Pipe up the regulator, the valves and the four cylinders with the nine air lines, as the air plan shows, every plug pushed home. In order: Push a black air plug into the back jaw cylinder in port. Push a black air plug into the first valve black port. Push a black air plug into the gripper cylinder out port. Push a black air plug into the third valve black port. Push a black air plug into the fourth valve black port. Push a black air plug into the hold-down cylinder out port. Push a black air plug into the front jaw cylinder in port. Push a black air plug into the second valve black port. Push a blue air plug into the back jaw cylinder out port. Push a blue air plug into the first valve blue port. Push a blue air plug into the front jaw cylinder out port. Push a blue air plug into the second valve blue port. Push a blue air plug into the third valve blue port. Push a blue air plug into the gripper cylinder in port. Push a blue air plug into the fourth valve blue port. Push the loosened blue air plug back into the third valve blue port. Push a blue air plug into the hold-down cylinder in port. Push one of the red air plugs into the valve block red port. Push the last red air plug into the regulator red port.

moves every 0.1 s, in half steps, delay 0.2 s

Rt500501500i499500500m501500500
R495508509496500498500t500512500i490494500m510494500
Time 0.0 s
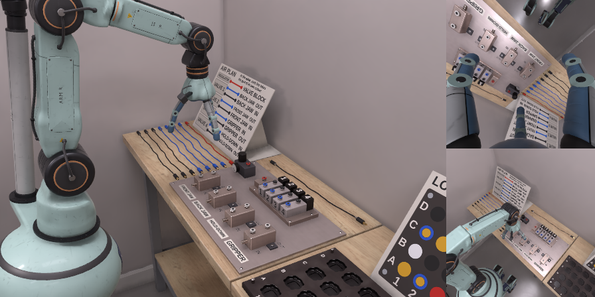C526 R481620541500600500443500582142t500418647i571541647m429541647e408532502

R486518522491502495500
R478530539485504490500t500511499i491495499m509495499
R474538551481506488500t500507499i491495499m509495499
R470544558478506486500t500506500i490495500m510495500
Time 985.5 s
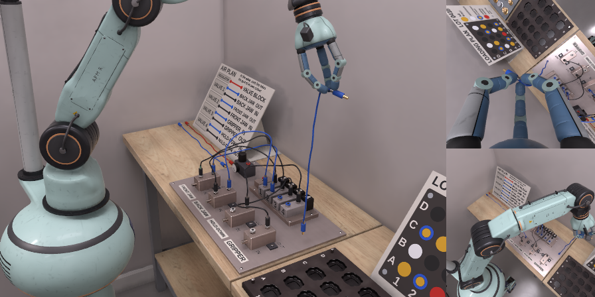C526 R556573485527591468441542569007t500485646i509505647m491505647e453528503

hold
hold
hold
hold
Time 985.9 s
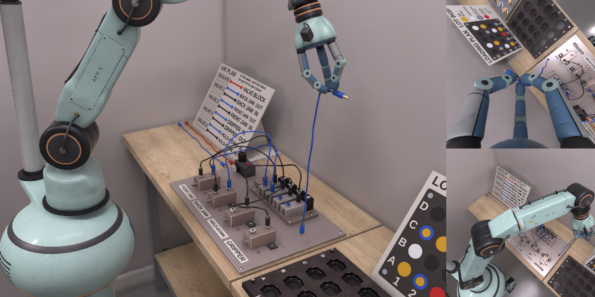C526 R556573485527591468441542569007t500485646i509505647m491505647e453528503

hold
hold
hold
hold
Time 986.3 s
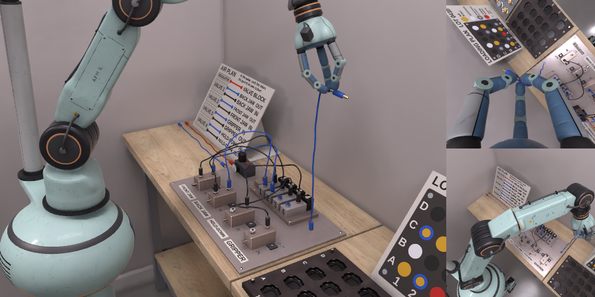C526 R556573485527591468441542569007t500485646i509505647m491505647e453528503

hold
hold
hold
hold
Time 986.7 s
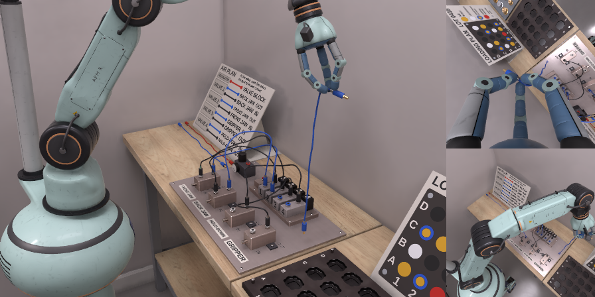C526 R556573485527591468441542569007t500485646i509505647m491505647e453528503

hold
hold
hold
hold
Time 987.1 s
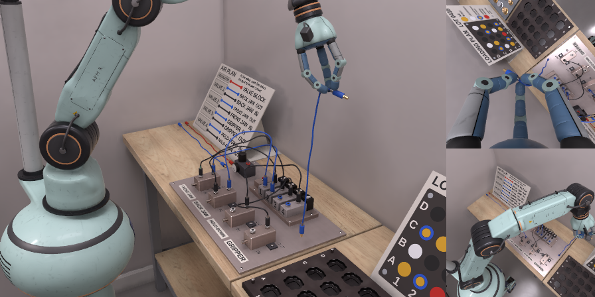C526 R556573485527591468441542569007t500485646i509505647m491505647e453528503

hold
hold
hold
hold
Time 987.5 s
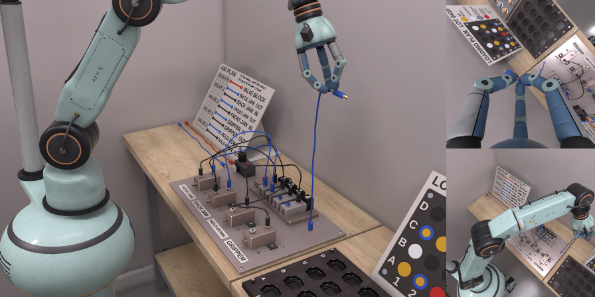C526 R556573485527591468441542569007t500485646i509505647m491505647e453528503

hold
hold
hold
hold
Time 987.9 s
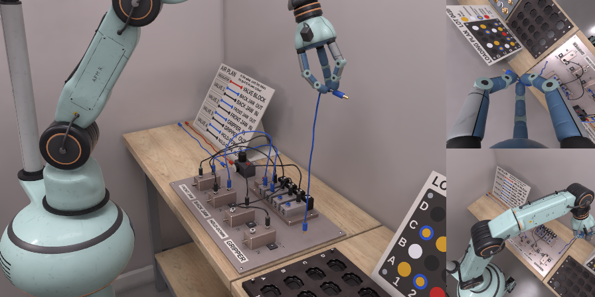C526 R556573485527591468441542569007t500485646i509505647m491505647e453528503

hold
hold
hold
hold
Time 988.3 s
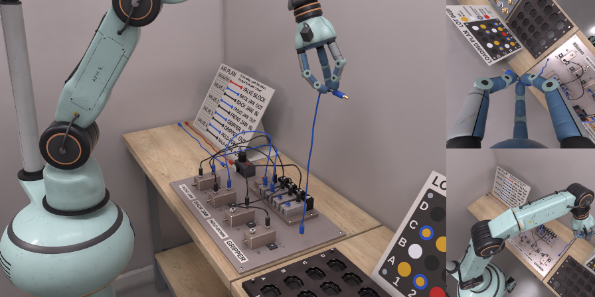C526 R556573485527591468441542569007t500485646i509505647m491505647e453528503

hold
hold
hold
hold
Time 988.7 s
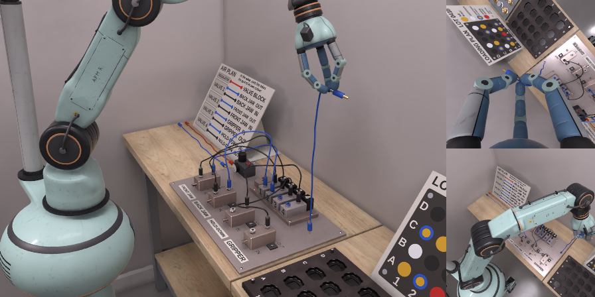C526 R556573485527591468441542569007t500485646i509505647m491505647e453528503

hold
hold
hold
hold
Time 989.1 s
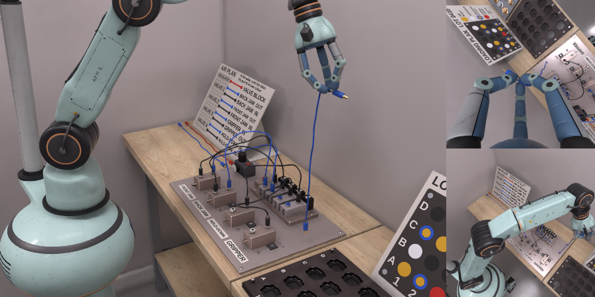C526 R556573485527591468441542569007t500485646i509505647m491505647e453528503

hold
hold
hold
hold
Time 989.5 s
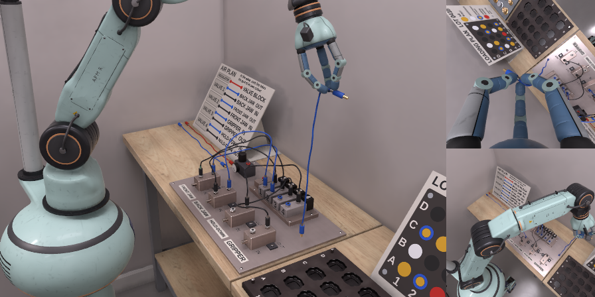C526 R556573485527591468441542569007t500485646i509505647m491505647e453528503

hold
hold
hold
hold
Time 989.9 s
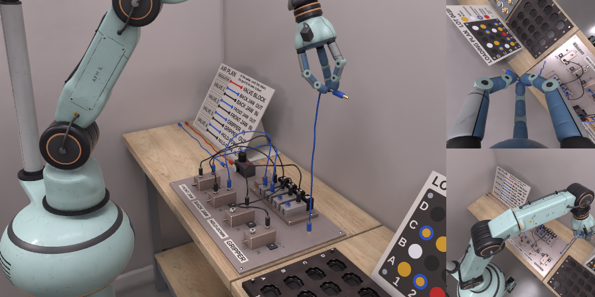C526 R556573485527591468441542569007t500485646i509505647m491505647e453528503

hold
hold
hold
hold
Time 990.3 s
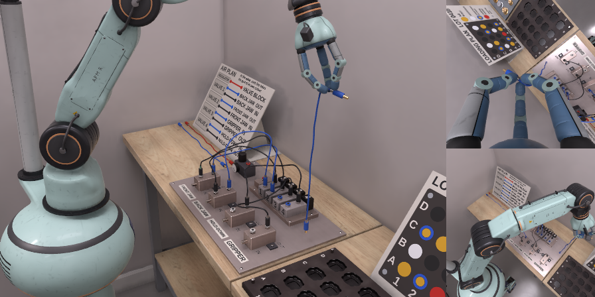C526 R556573485527591468441542569007t500485646i509505647m491505647e453528503

R504506504502500500500
R507514509504502500500
R512522515506506497500
R516528518510506497500
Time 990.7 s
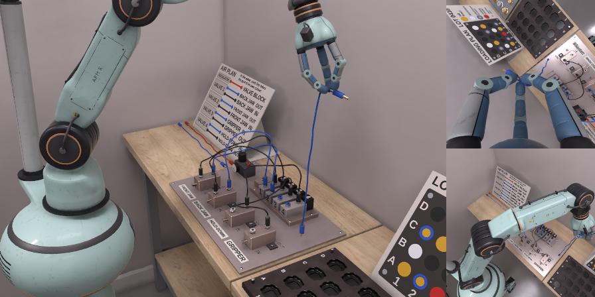C526 R556574486527591469442541570007t500485646i509505647m491505647e454529503

R518530516512508499500
R521530512514508498500
R523530511516510498500
R523528511516510498500
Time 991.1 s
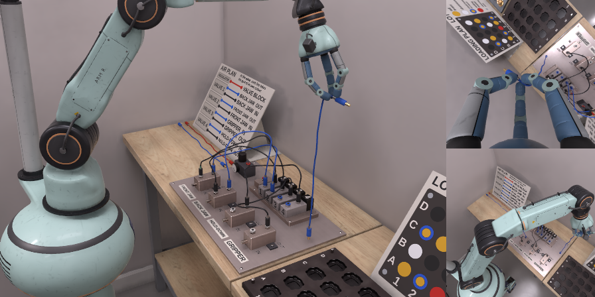C526 R560580489526593474446536576007t500485646i509505647m491505647e457531503

R524528513516510498500
R524528513516512496500
R522530514516512496500
R519528512518510498500
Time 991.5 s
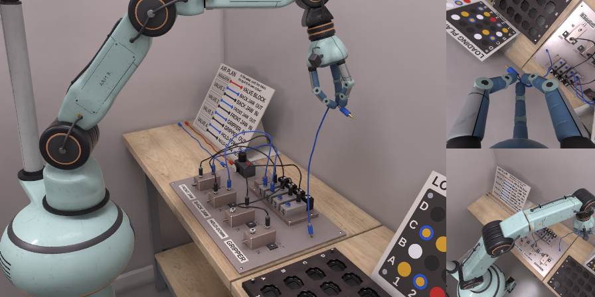C526 R566587493526595484454527585007t500485646i509505647m491505647e463535502

R517530512518510500500
R517532512518512502500
R515532512518512502500
R513534513518512502500
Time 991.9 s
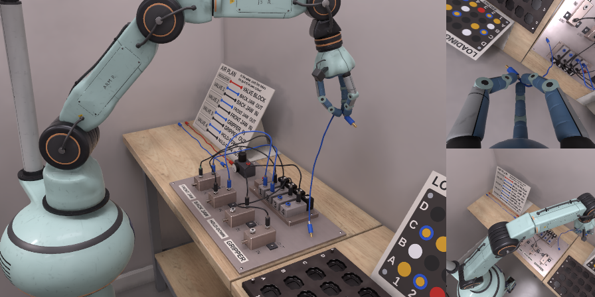C526 R569593495525596493460517590007t500485646i509505647m491505647e467539500

R512536513518512502500
R510532513518510502500
R508534513518510502500
R505534509518512502500
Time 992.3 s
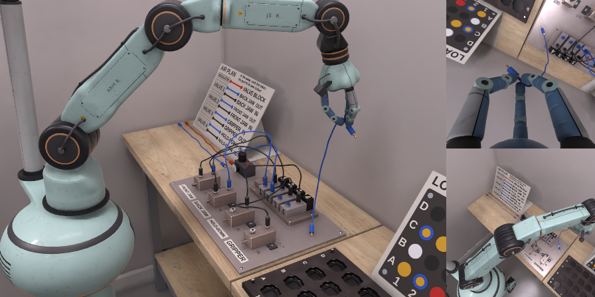C526 R572601499523597506470502595007t500485646i509504647m491505647e471542499

R501534508519512504500
R497536508519510506500
R497536508519508506500
R497534508519510506500
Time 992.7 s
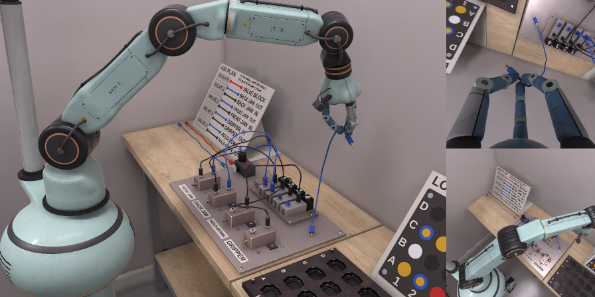C526 R573609502521596517478488597007t500485646i509504647m491505647e472544497

R495534509519510506500
R493534511519508506500
R493528509515506504500
R495518507511506505500
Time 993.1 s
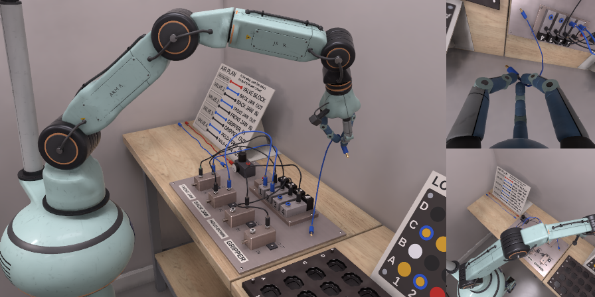C526 R572615504519594527485475596007t500485646i509504647m491505647e474546495

R498508502
R500502500
hold
hold
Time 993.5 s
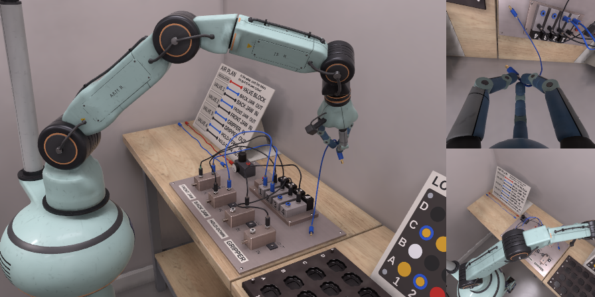C526 R571619505517593533488469594007t500485646i509504647m491505647e475547494

hold
R496506502504502502500
R491512507508504503500
R485518512511506505500
